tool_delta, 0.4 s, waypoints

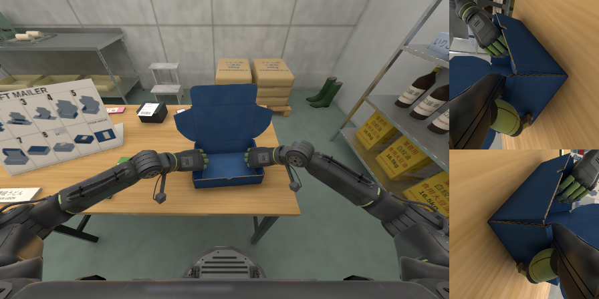R 131 517 386, 5 79 61, -99 11 -6, 6, tips 13 37 123, 21 58 124, 4 59 124, -13 59 121, -28 59 109. L -115 501 360, -4 79 61, -100 1 -9, 18, tips 15 -35 122, 22 -69 125, 4 -67 125, -13 -64 122, -27 -65 109. Base. Head 0 49. Camera 537, 0 75 66, 100 0 0

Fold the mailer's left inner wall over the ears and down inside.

R505500504500500499494t501509498i500499500m500500500r500500500l500499500 L507503511498500500482t503480492i499517496m500507498r500504499l500501500 B500500500
